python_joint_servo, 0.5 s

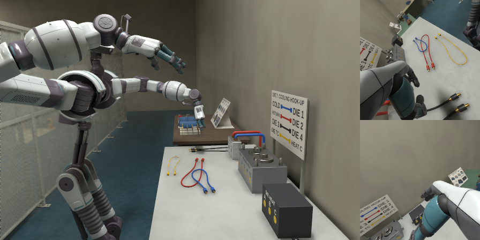R joints 81 115 -34 134 -89 58 -82, 460 -448 623, 56 50 -66, 67 -75 0, 119, tips 21 -14 152, 30 130 154, 6 130 155. L joints 107 73 -105 97 112 -57 -73, 646 443 178, 18 18 -97, -13 98 16, 14, tips 24 -34 133, 26 -82 135, 9 -54 93. Torso joints 539. Base. Camera 503 -1480 619, 0 98 -19, 100 0 -3
right.servo_j([1.410, 2.009, -0.588, 2.331, -1.554, 1.012, -1.423])
right.gripper.move(0.119)
right.move_thumb(0.021, -0.014, 0.152)
right.move_index(0.030, 0.130, 0.154)
right.move_middle(0.006, 0.130, 0.155)
left.servo_j([1.863, 1.275, -1.826, 1.688, 1.959, -0.992, -1.267])
left.gripper.move(0.014)
left.move_thumb(0.024, -0.034, 0.133)
left.move_index(0.026, -0.082, 0.135)
left.move_middle(0.009, -0.054, 0.093)
torso.move(0.539)
base.move(0.000, 0.000, 0.000)

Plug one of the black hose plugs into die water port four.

right.servo_j([1.407, 2.008, -0.592, 2.331, -1.558, 1.010, -1.422])
left.servo_j([1.951, 1.307, -1.982, 1.672, 2.035, -0.997, -1.416])
left.move_thumb(0.025, -0.034, 0.133)
left.move_middle(0.009, -0.054, 0.092)
torso.move(0.540)
